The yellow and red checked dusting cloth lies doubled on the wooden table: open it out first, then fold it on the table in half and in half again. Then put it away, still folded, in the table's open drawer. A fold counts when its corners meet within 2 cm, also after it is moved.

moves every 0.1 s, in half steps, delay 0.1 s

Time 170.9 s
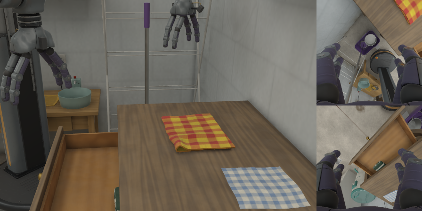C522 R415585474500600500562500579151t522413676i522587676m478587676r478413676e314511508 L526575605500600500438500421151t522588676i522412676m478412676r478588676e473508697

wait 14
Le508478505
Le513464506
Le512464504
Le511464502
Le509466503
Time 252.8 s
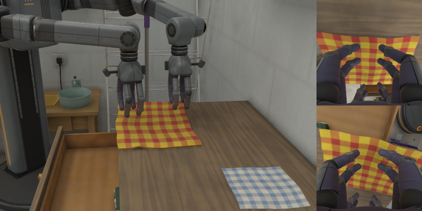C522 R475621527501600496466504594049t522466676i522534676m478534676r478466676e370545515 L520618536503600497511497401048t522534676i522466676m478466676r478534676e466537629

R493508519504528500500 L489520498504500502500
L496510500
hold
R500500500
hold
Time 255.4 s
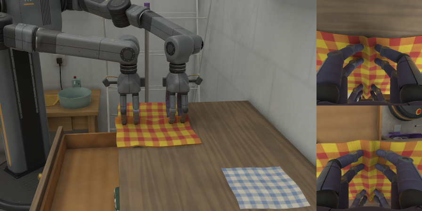C522 R474633532501600500491500600031t522477676i522527675m478525676r478477676e371551516 L518633536501600500511500401026t522522676i522477676m478476676r478524676e460548623

Rm500496500r500505500 Lt500495500i500505500m500505500r500495500
Rt500505500i500496500m500496500r500505500 Lt500495500i500505500r500495500
Rt500505500i500495500m500496500r500505500 Lt500495500i500505500m500505500r500495500
Ri500495500m500496500r500505500 Lt500495500i500505500m500504500r500495500
Rt500505500i500495500m500496500r500505500 Lt500495500i500505500m500504500r500495500
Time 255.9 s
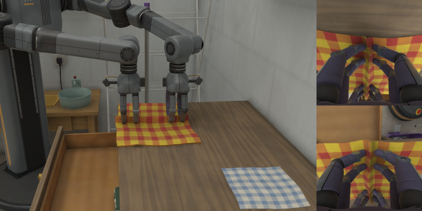C522 R474633532501600500491500600019t522484676i522522676m478520676r478483676e371551516 L518633536501600500511500401012t522515676i522483676m478482676r478518676e460548623

Rt500505500i500495500m500496500r500505500 Lt500495500i500505500m500504500r500495500
Ri500495500m500496500r500506500 Lt500495500i500505500m500504500r500495500
Rt500505500i500495500m500495500r500506500 Lt500495500i500505500m500504500r500495500
Rt500505500i500495500r500506500 Lt500494499i500506499m500504500r500495500
Ri500495500m500495500r500506499 Lt500499499i500502499m500505500r500495500
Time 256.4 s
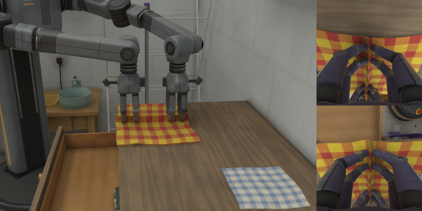C522 R474633532501600500491500600008t522490676i522517676m478516676r478490676e371551516 L518633536501600500511500401005t522510677i522486677m478486676r478512676e460548623

Rt500505500i500495500m500495500r500507499 Lm500505500r500494500
Rt500506500i500499500m500494500r500507499 Lm500506499r500493499
Rt500507497i500490496m500490496r500511495 Lt500492497i500510496m500510496r500489495
Rt500520489i500470486m500470485r500531483 Lt500479490i500528486m500528485r500472484
Rt500531480i500454472m500454471r500546468 Lt500469482i500543473m500543472r500457470
Rt500535477i500449467m500450466r500550463 Lt500466478i500547467m500547467r500453465
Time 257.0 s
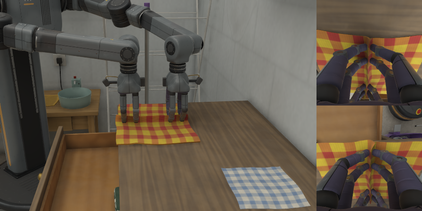C522 R474633532501600500491500600004t522493677i522516677m478514677r478492677e371551516 L518633536500600500511500401003t522510676i522487676m478488677r478510677e460548623

Ri500450467 Li500547468r500453466
Lm500546468
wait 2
R500504500e501498502 L501504502e496498498
R500494500e501488502 L501494502e496488498
R500480500e500474500 L501478502e500474500
R498462501e499464498 L500460500e501462502
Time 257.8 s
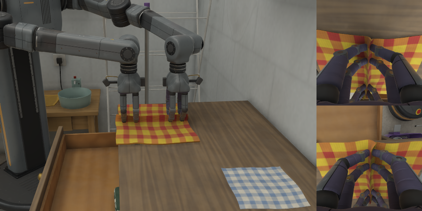C522 R475632532500600500491500600001t522495676i522515676m478513676r478493677e371550516 L518632536500600500511500401001t522508675i522488675m478489675r478509676e460547623

R498446501e499456498 L498446501e505452504
R498448501e500454500 L498448501e504452502
R500458500e500458500 L500458500e500458500
R500466500e501464502 L500466500e500464500
R500466500e501464502 L501464502e500464500
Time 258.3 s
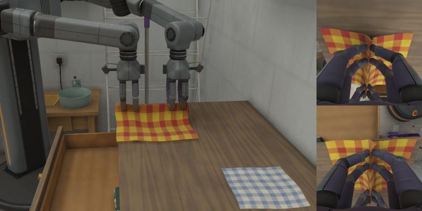C522 R474620532501600500491500600001t522495676i522515676m478513676r478493677e371539516 L518620536500600500511500401001t522508675i522488675m478489675r478509676e460535623

R500460500e500460500 L501460502e500460500
R500460500e500462500 L498462501e500462500
R498462501e500462500 L498462501e500462500
R498458501e500458500 L500458500e500458500
R500460500e500460500 L502458499e500460500
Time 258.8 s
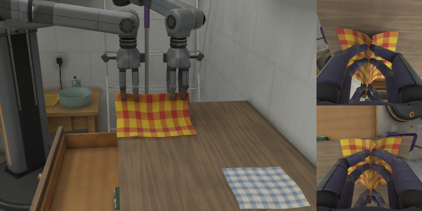C522 R474610532500600500491500600001t522495676i522515676m478513676r478493677e371528516 L518609536500600500511500401001t522508675i522488675m478489675r478509676e460524623

R500466500e501466502 L500464500e499466498
R500474500e501468502 L498474501e496472498
R500484500e501476502 L500486500e495482496
hold
hold
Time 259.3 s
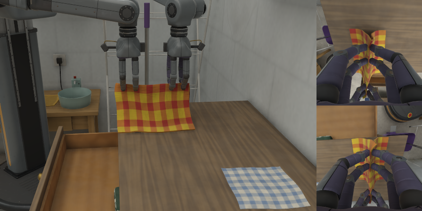C522 R475601532501600500491500600001t522495676i522515676m478513676r478493677e371519516 L518601536500600500511500401001t522508675i522488675m478489675r478509676e460515623

hold
hold
hold
hold
hold
R500470500498498501500 L498470504497498502500
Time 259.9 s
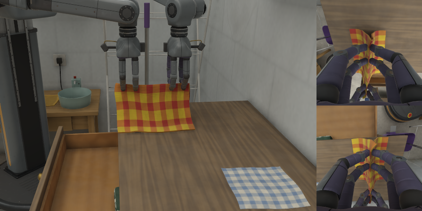C522 R474601532500600500491500600001t522495676i522515676m478513676r478493677e371519516 L518601536500600500511500401001t522508675i522488675m478489675r478509676e460515623

R502440499496496500500 L499442510494496502500
R506424501490488499500 L502424522490490499500
R508428502487478499500 L501428531489484498500e553440585
R519450497488472496500 L507448536487476494500
R527478494488468493500 L512476537487470494500
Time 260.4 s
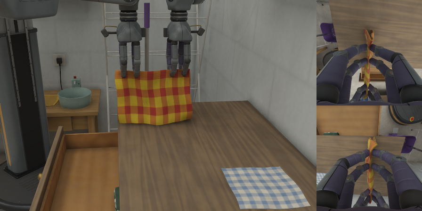C522 R476587531501600494482507598001t522495676i522515676m478513676r478493677e371511515 L518587539502600494519494402001t522508675i522488675m478489675r478509676e471502637

R533494493488466493500 L513492539487468494500t501467479
R535496492486466493500 L515494538487466494500
R536494493486466493500 L516494540488466496500
R537494495486468493500 L516496540486466497500
R540496496486468493500 L515498538485466495500
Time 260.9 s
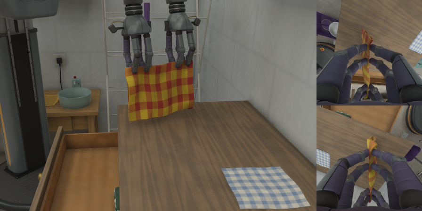C522 R485584529511598484453520586001t523495676i522515676m478512676r478493677e375508517 L522583550512598483547479414001t521508675i522488675m478489675r478509676e478494658

R543500496484468494500 L516498535485468495500
R544500495485468491500 L517500534486468493500
R546500497485468488500 L517500534486468490500
R547500498487468487500m500452467 L515500531488468489500
R549500502487468484500 L514500529489468486500
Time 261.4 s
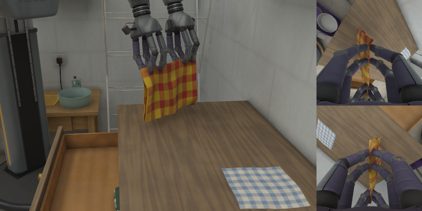C522 R498583528524594475432535564001t523495676i522515676m478512676r478493677e379507521 L527583559525593475568464436000t521508676i522489675m478489675r478509676e480490672

R550502501489468483500 L514502529492468484500e498488523
R555502500493468481500 L515502526492468484500e500496514
R558502501494468483500 L515500524493468485500
R560500501495466484500 L515500524496466486500i500546469
R563502502496464486500 L513502520497464488500e500502486
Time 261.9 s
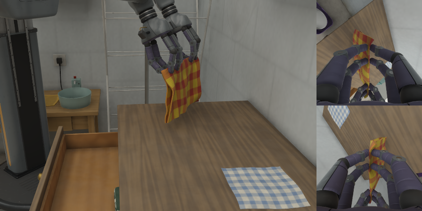C522 R514583528545587478422550538001t523495676i522514676m478512676r478493677e381510523 L532583567545586477578449463000t521508676i522489675m478489675r478509676e480486678

R565502501497464488500 L514502517498464489500e502512484
R563504502499466487500 L514504515500464488500
R564504504499466484500 L516504511499464487500
R563506502500466481500 L514504507499466484500
R560506501500468481500 L512504507501468483500
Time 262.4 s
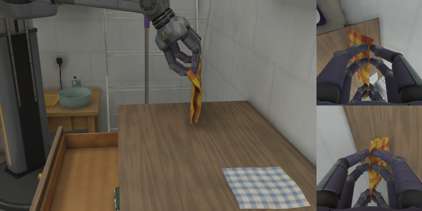C522 R532584530559580493420560509000t523495676i522514676m478512676r478493677e387518531 L537584572560580493579440491000t521508676i522489675m478489675r478509676e479487672

R553506501500472481500 L509506503502472484500
R544506502501478483500 L508506502500476486500
R525504503500488488500 L504502502501486490500
R508502502 L500500500
hold
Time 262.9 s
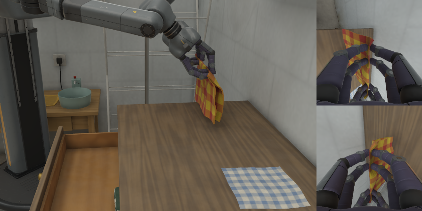C522 R545585531569572508429570492000t523495676i522514676m478512676r478493677e395525545 L540585574570571508571430508000t521508676i522489675m478489675r478509676e478488661

Ri500451468
hold
hold
hold
hold
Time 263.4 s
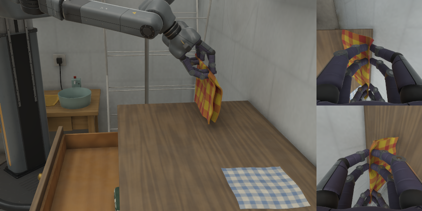C522 R545585531570571508429570492000t523495676i522514676m478512676r478493677e395526545 L540585574570571508571430508000t521508676i522489675m478489675r478509676e478488660

hold
hold
hold
hold
hold
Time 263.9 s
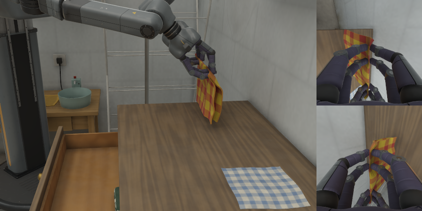C522 R545585531570571508430570492000t523495676i522514676m478512676r478493677e395526545 L540585574570571508571430508000t521508676i522489675m478489675r478509676e478488660

hold
hold
hold
hold
hold
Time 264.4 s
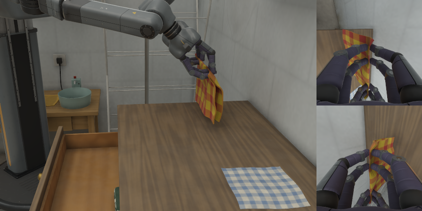C522 R545585531570571508430570492000t523495676i522514676m478512676r478493677e395526545 L540585574570571508571430508000t521508676i522489675m478489675r478509676e478488660

hold
L500498500499500498500
hold
hold
L498500501
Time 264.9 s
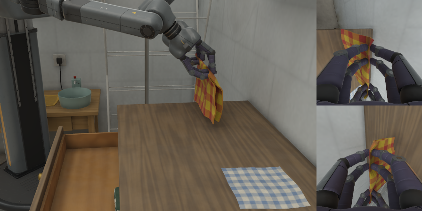C522 R545585531570571508430570492000t523495676i522514676m478512676r478493677e395526545 L540585574570571508570429508000t521508676i522489675m478489675r478509676e478488661

hold
hold
hold
hold
hold
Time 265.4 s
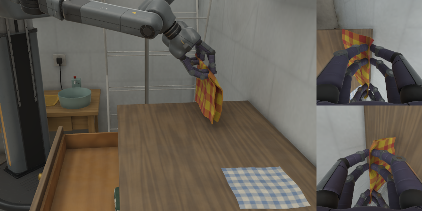C522 R545585531570571508430570492000t523495676i522514676m478512676r478493677e395526545 L540585574570571508570429508000t521508676i522489675m478489675r478509676e478488661

hold
hold
hold
hold
hold
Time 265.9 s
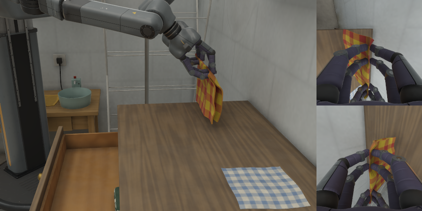C522 R545585531570571508430570492000t523495676i522514676m478512676r478493677e395526545 L540585574570571508570429508000t521508676i522489675m478489675r478509676e478488661

hold
hold
hold
hold
R476506496499500503500 L475506497499500503500
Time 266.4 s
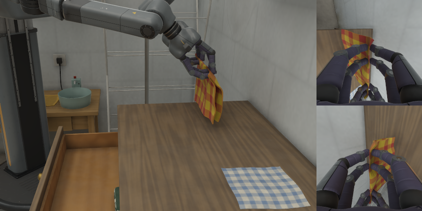C522 R545585531570571508430570492000t523495676i522514676m478512676r478493677e395526545 L540585574570571508570429508000t521508676i522489675m478489675r478509676e478488661

R448514493500500504500 L449514495499500506500
R427520490500498507500 L430520491498498508500
R417522489498498508500 L420520490498498508500e497498488
R412522490499498510500 L415520490500500507500
R412522493501498509500 L415520490500500507500
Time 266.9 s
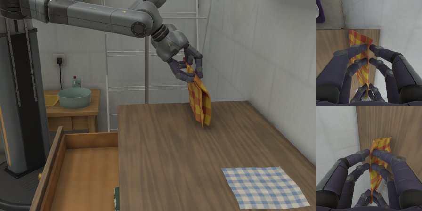C522 R531589529567574507426567492000t523495676i522514676m478512676r478493677e382528528 L526589572566575508574433509000t521508676i522489675m478489675r478509676e478488660

R414524492500498507500 L416524492500500507500
R415530490500498507500 L418528491500500507500
R418538491502500506500 L420536490499498506500
R421546492500500504500 L422544491
R426554493 L428554492
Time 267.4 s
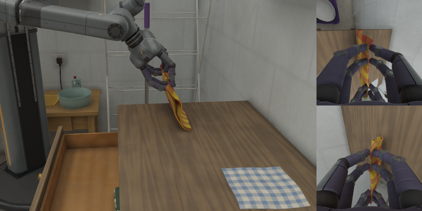C522 R508597526562578507423563491000t523495676i522514676m478512676r478493677e362529513 L503597569562578507578438510000t521508675i522489675m478489675r478509676e477490654

R434560493 L434558493e487526454
R436566494501498497500 L439564494501500497500
R441568493501498494500 L442568492501502494500
R444572494501500494500 L444570494500500493500
R446568494501500494500 L446566494500500493500
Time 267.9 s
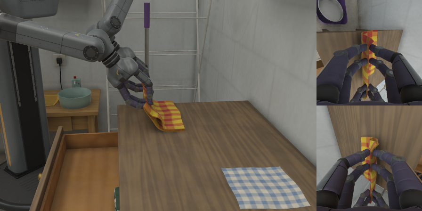C522 R490614524564577507424564491000t523495676i522514676m478512676r478493677e346534509 L485614567563577508577436509000t521508676i522489675m478489675r478509676e473499641

R448558498501498494500 L449556495
R453544497 L452544495499500498500
R459530496 L460530497
R469520496 L467518497
R483510499 L482508498
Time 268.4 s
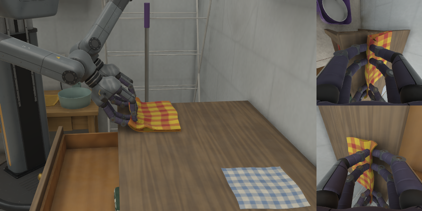C522 R476628523566574508426567491000t523495676i522514676m478512676r478493677e334539508 L471628566566575508574433509000t521508676i522489675m478489675r478509676e467510631

R494502499500500500500
hold
R501500502
R498500501t499533478i500452468m500453468r500548464 Lt501468480i500545470m500545470r500454468
R493498500498500508500t499516489i500469482m500470482r500530480 L492498498500500507500t501484490i500528484m500528484r500472482
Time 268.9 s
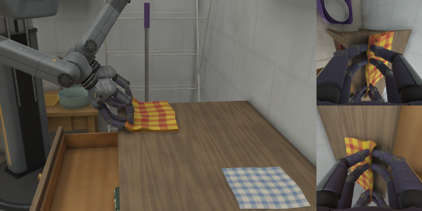C522 R474629523566574508426567492000t523495676i522514676m478512676r478493677e333540508 L469629565566575508574433509000t521508676i522489675m478489675r478509676e466511630

R484498498498500516500t499481500i500507498m500508498r500488498 L486498497498500516500t501518500i500490499m500490499r500511498
R484494498499500520500t499462501i500535500m500537500r500458499 L484498498497500521500t501541501i500462501m500462501r500540500
R483498499498500523500t499454501i500543501m500544501r500452500 L484498501498500523500t501542501i500454501m500455501r500546500
R486496500497500525500i500535501r500461500 L483498499496500524500t501530500i500464501
R483502499497500528500t500486499i500515500m500516500r500484499 L483502499496500527500t500510499i500484499m500483499r500515499e519496533
